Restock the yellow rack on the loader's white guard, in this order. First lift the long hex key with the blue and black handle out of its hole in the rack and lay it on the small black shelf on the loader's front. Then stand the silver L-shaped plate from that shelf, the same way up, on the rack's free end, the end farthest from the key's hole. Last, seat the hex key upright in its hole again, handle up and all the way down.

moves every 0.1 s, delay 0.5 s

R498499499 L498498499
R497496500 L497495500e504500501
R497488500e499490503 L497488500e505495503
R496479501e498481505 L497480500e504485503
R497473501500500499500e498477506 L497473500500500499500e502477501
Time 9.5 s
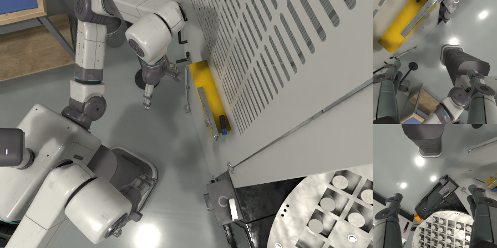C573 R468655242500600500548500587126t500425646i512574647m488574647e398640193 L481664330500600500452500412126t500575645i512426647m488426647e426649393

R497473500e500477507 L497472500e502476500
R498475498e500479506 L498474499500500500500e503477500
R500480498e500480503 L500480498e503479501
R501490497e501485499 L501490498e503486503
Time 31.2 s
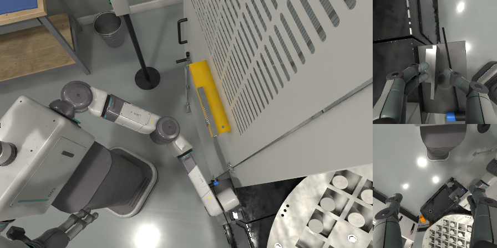C573 R433652221500600500548500587126t500425646i512574647m488574647e366628161 L556806232520595478403517486028t500526645i512480646m488480646e478726311

Lt500496500i500505500m500505500
Lt500495500i500505500m500505500
Li500505500m500505500
Lt500495500i500500499m500505500
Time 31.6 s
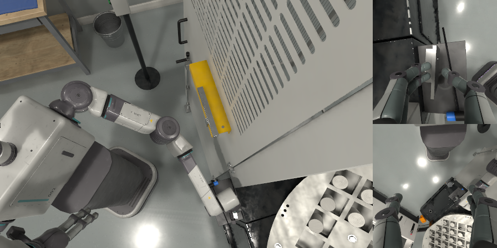C573 R433652221500600500548500587126t500425646i512574647m488574647e366628161 L556806232520595478403517486019t500522645i512485647m488485647e478726311

Lt500495500m500505500
Lt500495500m500501500
Lt500496498i500504499m500505497
Lt500487493i500513495m500514493
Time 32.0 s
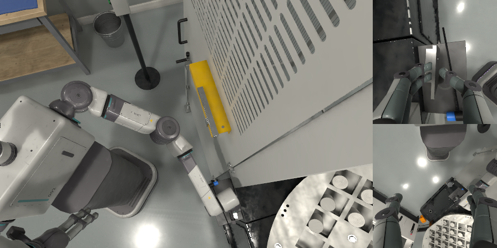C573 R433652221500600500548500587126t500425646i512574647m488574647e366628161 L556806232520595478403517486009t500516645i512490647m488491647e478726311

Lt500478487i500520491m500522488
Lt500476486i500519491m500523488
hold
hold
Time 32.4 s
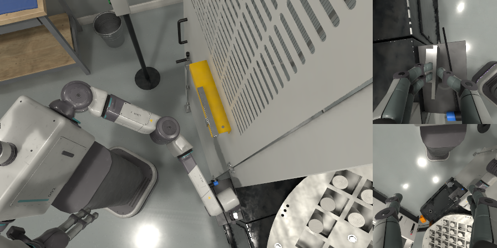C573 R433652221500600500548500587126t500425646i512574647m488574647e366628161 L556806232520595478403517486004t500512646i512490646m488492648e478726311

hold
hold
L498496501
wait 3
L498486500
L496477500
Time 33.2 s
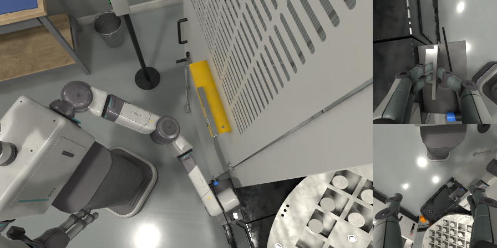C573 R433652221500600500548500587126t500425646i512574647m488574647e366628161 L556806232520595478403517486000t500511644i512493646m488494646e478726311

L492471499
L487471500
L487475499
L490483500
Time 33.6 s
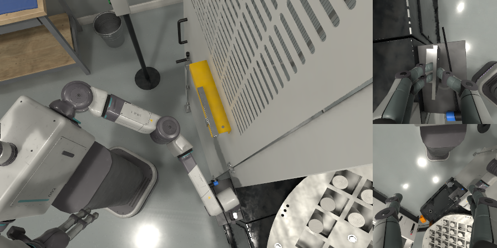C573 R433652221500600500548500587126t500425646i512574647m488574647e366628161 L556806232520595478403517486000t500511644i512493646m488494647e478726312

L494491500
Li500519490m500521488
hold
hold
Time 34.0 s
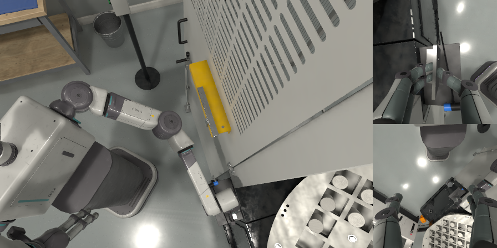C573 R433652221500600500548500587126t500425646i512574647m488574647e366628161 L552796231520595478403518486000t500511644i512493646m488494647e480725320

hold
hold
L491486507
L483475514e505495527
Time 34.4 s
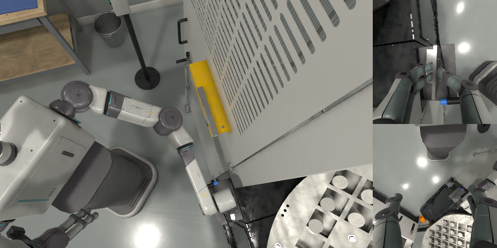C573 R433652221500600500548500587126t500425646i512574647m488574647e366628161 L551793231520595478403517486000t500511644i512493646m488494647e481724321

L476463522e506491540
L470456526e505489544
L467452528e503488543
L467451528e501486540
L467450529
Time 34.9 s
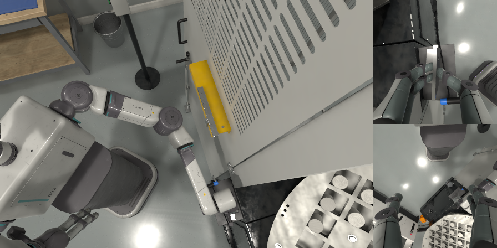C573 R433652221500600500548500587126t500425646i512574647m488574647e366628161 L550792232520595478403517486000t500511644i512493646m488494647e481724322

L467450530
L470454533500499500500
L472454537
L474457542500498501500
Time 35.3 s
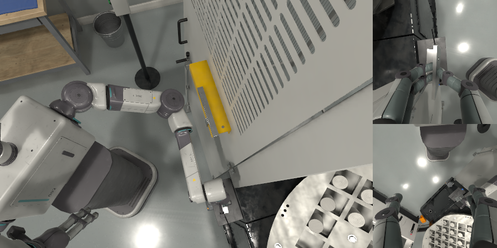C573 R433652221500600500548500587126t500425646i512574647m488574647e366628161 L539776242521595478403518486000t500511644i512493646m488494647e483721341

L476458545500498501500
L479462549501497500500
L482463551501497500500e479471545
L483465552500497501500e474467545
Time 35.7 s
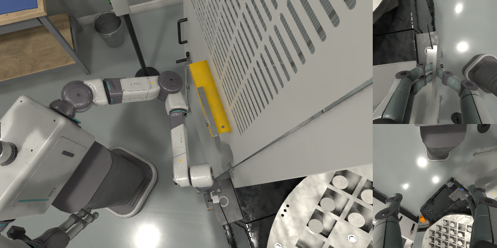C573 R433652221500600500548500587126t500425646i512574647m488574647e366628161 L526757254521595478403518485000t500510644i512493646m488494647e481714357

L483464553500497500500
L483466552500497500500
L483464553500497500500
L483464552500497501500
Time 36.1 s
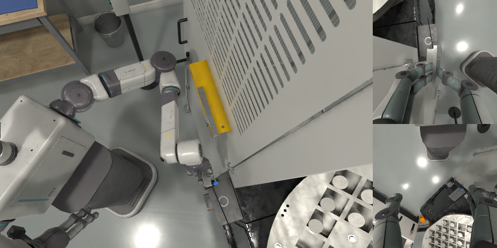C573 R433652221500600500548500587126t500425646i512574647m488574647e366628161 L516741272522595478403519482000t500510644i512493646m488494647e475706375

L483464552500497500500
L483465551500497500500
L483465553500497500500
L483465553500497500500t500478488i500520489
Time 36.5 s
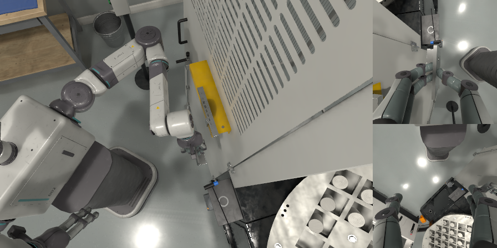C573 R433652221500600500548500587126t500425646i512574647m488574647e366628161 L510729294523595479404519478000t500510644i512493646m488494647e462692394

L484464552500497500500e446489514
L484465553500497500500e451496509
L487467554500497500500e455501507
L497473555500497500500
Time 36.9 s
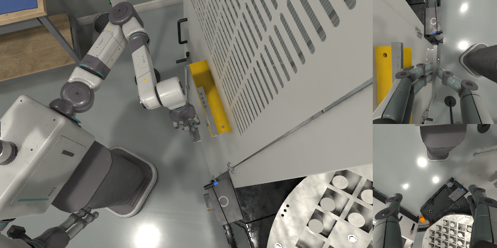C573 R433652221500600500548500587126t500425646i512574647m488574647e366628161 L503716315524595480405519474000t500510644i512493646m488494647e440679408

L509479556
L523489554
L532498547
L533504538501499500500
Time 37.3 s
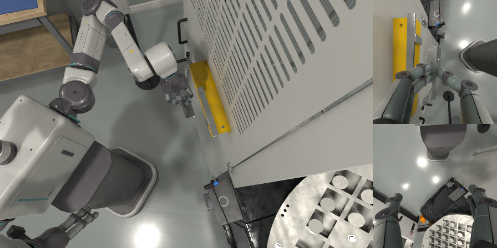C573 R433652221500600500548500587126t500425646i512574647m488574647e366628161 L497702337526595481406519470000t500511644i512493646m488494647e417673414

L527506529
L516508518
L506510508
L500506502
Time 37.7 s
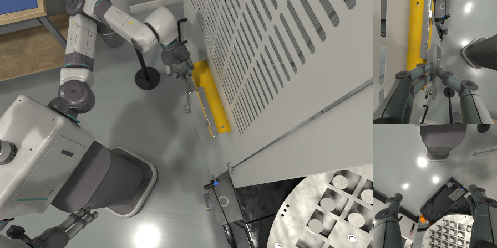C573 R433652221500600500548500587126t500425646i512574647m488574647e366628161 L500695360526595481407519468000t500511644i512493646m488494647e406673415

hold
hold
hold
hold
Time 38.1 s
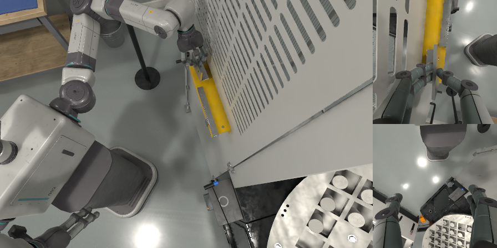C573 R434652221500600500548500587126t500425646i512574647m488574647e366628161 L512699373525595481407518467000t500510644i512493646m488494647e410672415

hold
L497497499
L497497498
hold
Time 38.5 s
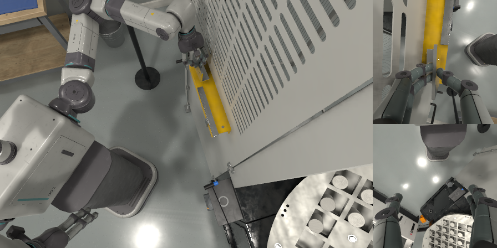C573 R433652221500600500548500587126t500425646i512574647m488574647e366628161 L512701373526595482407519467000t500511644i512493646m488494647e409672415

hold
hold
L499502499e502502500
L499507499501500500500e500504501
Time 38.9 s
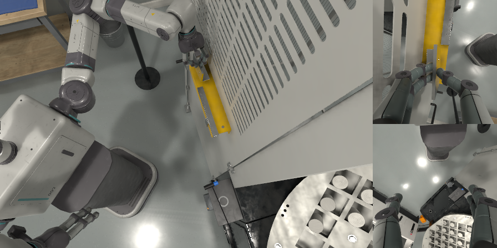C573 R433652221500600500548500587126t500425646i512574647m488574647e366628161 L512701373526595482407519467000t500511644i512493646m488494647e409672415

L498507499
L498505499
hold
hold
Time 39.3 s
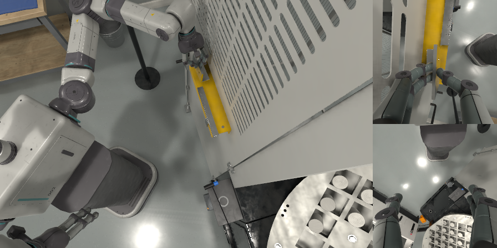C573 R433652221500600500548500587126t500425646i512574647m488574647e366628161 L512701373526595482407519467000t500511644i512493646m488494647e410672415

hold
hold
L498499500t500489495i500511495m500511495
Lt500499500i500501500m500501500
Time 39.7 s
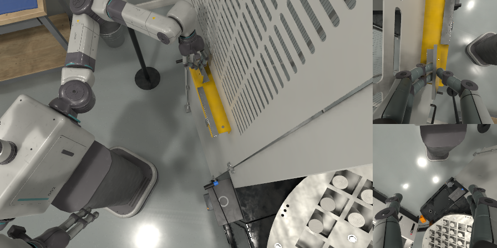C573 R433652221500600500548500587126t500425646i512574647m488574647e366628161 L513705373526595483407519467000t500510644i512493646m488494647e409673415

Lt500501500i500499500m500499500
L498499500500500501500t500501500i500499500m500499500
Lt500502499i500498499m500499499
Lt500503499i500498499m500498499
Lt500510500i500490500m500487499
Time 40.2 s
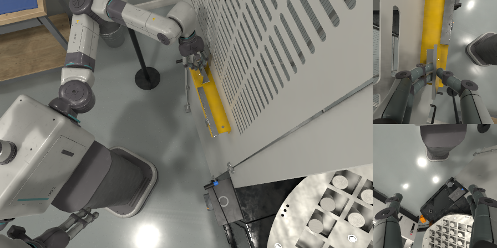C573 R433652221500600500548500587126t500425646i512574647m488574647e366628161 L513705373526595483407519467000t500511644i512493646m488494647e409673415

L498498499t500512501i500488501m500486500
Lt500508501
Lt500502500
Lt500500501
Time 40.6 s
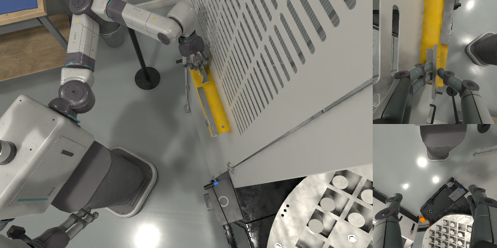C573 R433652221500600500548500587126t500425646i512574647m488574647e366628161 L513705373525595483407519467005t500513645i512490646m488492647e410673415

Li500499500
L498492500
L496481501
L494471501
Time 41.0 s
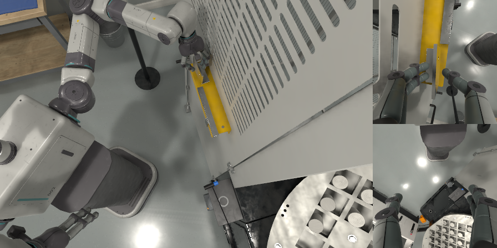C573 R433652221500600500548500587126t500425646i512574647m488574647e366628161 L512706373525595483407519467027t500524645i512480647m488480647e410673415

L492466499
L485470492
L475480482
L467487474
L465491471
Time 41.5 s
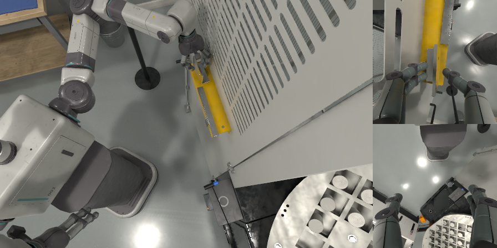C573 R433652221500600500548500587126t500425646i512574647m488574647e366628161 L512703373525595483407518467029t500524646i512478647m488478647e410673415

L469493474e489504501
L477495480
L486496488
L493498495
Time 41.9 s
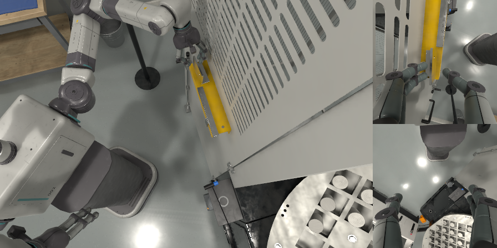C573 R433652221500600500548500587126t500425646i512574647m488574647e366628161 L507692370525595483407519467029t500524646i512478647m488478647e409672415

hold
hold
hold
L503501486500500499500t500505500i500495500m500495500
